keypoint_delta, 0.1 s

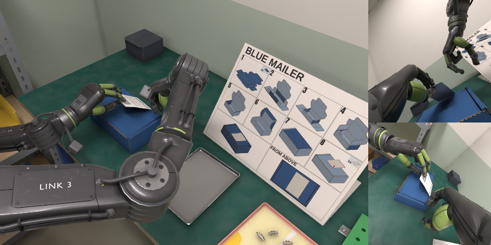R -62 579 649, -1 100 1, -56 -2 83, 33, tips 14 23 124, 24 71 125, 6 71 125, -10 40 66, -22 39 60. L -190 572 700, 62 50 61, -36 87 -35, 0, tips 15 -42 123, 24 -52 125, 7 -53 124, -10 -43 56, -22 -42 51. Base. Camera 1506, 0 69 73, 100 0 0

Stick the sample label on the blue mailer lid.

R488500511498500504503501496t500500500i500499500m500499500r500501499l500500500 L493513493t501489496i498506497m500504498r500500500l500500500 B500500500
